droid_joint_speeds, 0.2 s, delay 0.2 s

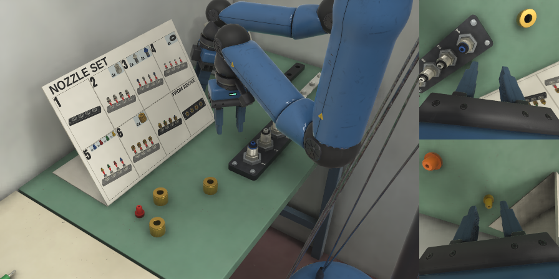R joints -7 24 62 10 -74 -39, 611 -113 51, 18 19 -97, -71 71 1, 40. L joints -23 -4 110 0 -107 -22, 382 85 113, 0 -1 -100, 71 71 -1, 40. Torso joints 831. Base. Camera -109 892 812, 44 -65 -62, -82 -57 1

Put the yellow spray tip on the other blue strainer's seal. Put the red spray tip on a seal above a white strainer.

[0.00, 0.00, -0.01, 0.00, 0.00, 0.00, 0.58, 0.71, 0.02, -0.21, 0.00, 0.18, -0.71, 0.58, 0.000, 0.000, 0.000, 0.00]
